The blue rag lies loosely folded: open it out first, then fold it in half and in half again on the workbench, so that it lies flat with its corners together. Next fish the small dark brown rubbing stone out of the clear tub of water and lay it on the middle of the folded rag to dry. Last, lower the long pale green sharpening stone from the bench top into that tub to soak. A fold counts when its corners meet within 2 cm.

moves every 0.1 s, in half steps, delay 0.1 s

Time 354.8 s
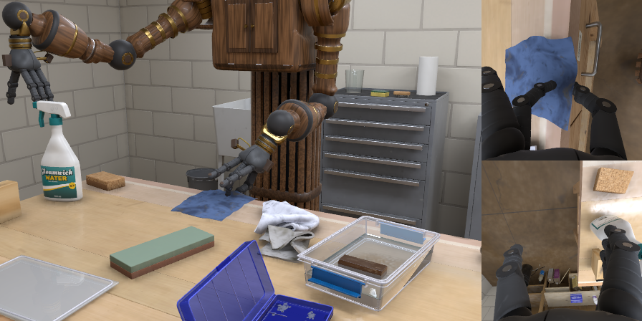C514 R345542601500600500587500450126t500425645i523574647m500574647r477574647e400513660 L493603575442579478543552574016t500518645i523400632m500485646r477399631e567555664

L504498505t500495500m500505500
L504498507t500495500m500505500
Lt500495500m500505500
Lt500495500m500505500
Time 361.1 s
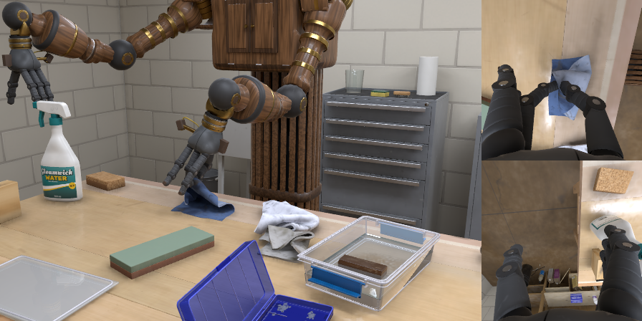C514 R345542601500600500587500450126t500425645i523574647m500574647r477574647e400513660 L470586546465593508547510588000t500506645i523417644m500490646r477422645e535545614

L473504506509526516500
L476506505508524514500
L487504504507514509500
hold
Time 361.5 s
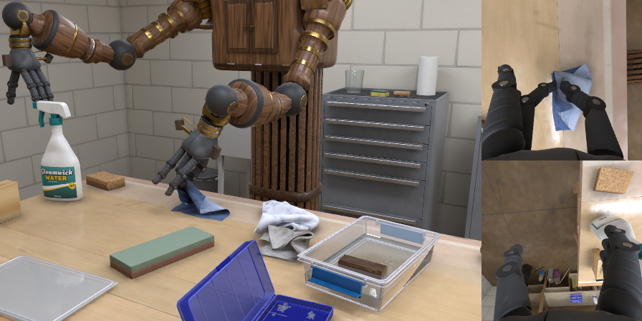C514 R345542601500600500587500450126t500425645i523574647m500574647r477574647e400513660 L464587548458588521562511578000t500506645i523417644m500490646r477422645e534542608

hold
hold
L500500500
hold
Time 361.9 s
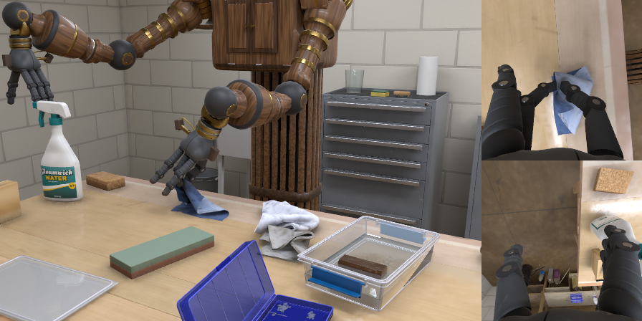C514 R345542601500600500587500450126t500425645i523574647m500574647r477574647e400513660 L464587548458588522562511578000t500506645i523417644m500490646r477422645e534542608

hold
hold
hold
hold
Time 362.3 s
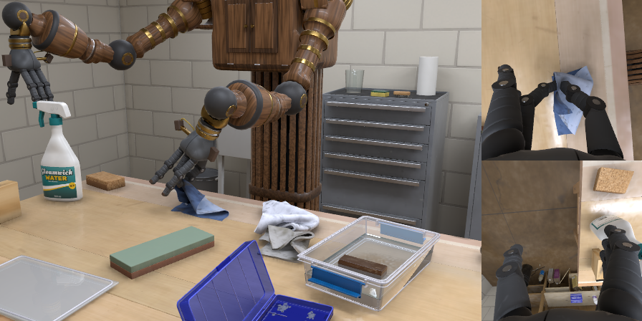C514 R345542601500600500587500450126t500425645i523574647m500574647r477574647e400513660 L464587548458588522562511578000t500506645i523417644m500490646r477422645e534542607

hold
hold
hold
hold
hold
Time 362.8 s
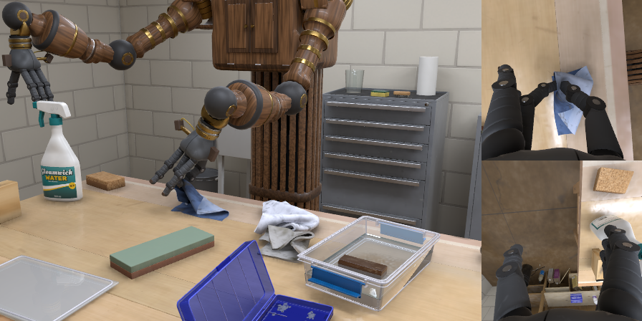C514 R345542601500600500587500450126t500425645i523574647m500574647r477574647e400513660 L464587548458588522562511578000t500506645i523417644m500490646r477422645e534542607

hold
hold
L499508496
L500516492
